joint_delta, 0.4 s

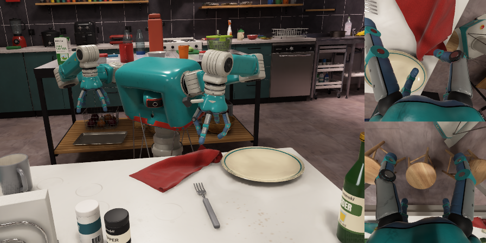R joints 104 22 -49 85 91 -115 -4, 447 9 102, 0 0 -100, 0 100 0, 126, tips 0 -73 123, 72 0 123, 0 72 123, -72 0 123. L joints 100 103 -79 78 -69 99 -72, 443 583 100, 2 -11 -99, 33 -94 11, 47, tips 0 31 123, 96 0 108, 0 -30 123, -92 0 112. Torso joints 185. Camera 1182 1079 426, -74 -60 -31, -63 78 -3

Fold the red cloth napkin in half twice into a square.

L522457521490458532700501t500500500i500500500m500500500r497500497
